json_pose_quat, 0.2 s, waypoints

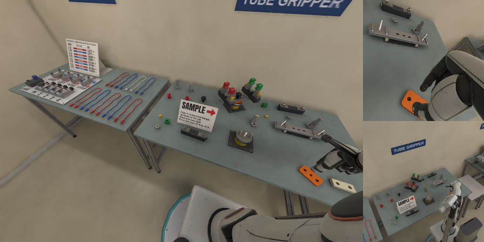R 437 -314 97, 0 3 -100, 81 -58 -2, 15, tips 22 41 176, 21 93 178, 9 62 105, -14 57 94, -30 56 85. Base. Camera 13 184 643, 61 25 -76, 38 -93 0
{"arm": {"position": [0.437, -0.314, 0.097], "rotation": [0.012, -0.890, -0.455, -0.004], "gripper": 0.015, "thumb": [0.022, 0.041, 0.176], "index": [0.021, 0.093, 0.178], "middle": [0.009, 0.062, 0.105], "ring": [-0.014, 0.057, 0.094], "little": [-0.030, 0.056, 0.085]}, "base": [0.000, 0.000, 0.000]}

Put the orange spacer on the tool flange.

{"arm": {"position": [0.429, -0.334, 0.077], "rotation": [0.004, -0.893, -0.449, 0.003], "thumb": [0.022, 0.040, 0.176], "index": [0.021, 0.092, 0.178], "middle": [0.009, 0.062, 0.106], "little": [-0.030, 0.056, 0.084]}}
